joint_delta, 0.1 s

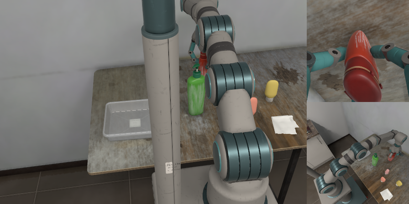R joints 2 56 5 44 0 75 -130, 760 -96 124, -1 0 -100, -62 79 0, 41, tips 0 -29 178, 29 17 178, -24 14 176. Camera -463 229 902, 78 -5 -62, -11 -99 -6

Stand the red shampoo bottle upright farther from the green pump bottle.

R500496505507500488500485t500511496i486487492m507499498
